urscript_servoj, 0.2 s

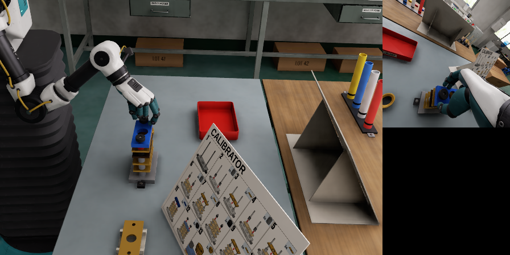R joints 12 7 119 -10 -96 24, 454 -300 967, 1 1 -100, 89 -46 1, 42, tips 15 18 124, 24 75 125, 6 75 125, -10 40 66, -21 40 59. Torso joints 400. Base. Camera 498 -1347 1683, 8 81 -58, 100 -8 3
servoj([0.2128, 0.1142, 2.0688, -0.1701, -1.6776, 0.4201])
rq_move(144)
set_thumb([0.015, 0.018, 0.124])
set_index([0.024, 0.075, 0.125])
set_middle([0.006, 0.075, 0.125])
set_ring([-0.010, 0.040, 0.066])
set_little([-0.021, 0.040, 0.059])
set_torso([0.400])
set_base([0.000, 0.000, 0.0000])

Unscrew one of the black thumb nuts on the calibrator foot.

servoj([0.2737, -0.0115, 1.9648, -0.4611, -1.7239, 0.6092])
set_thumb([0.015, 0.019, 0.124])
set_little([-0.021, 0.039, 0.059])
set_base([0.000, 0.000, -0.0001])
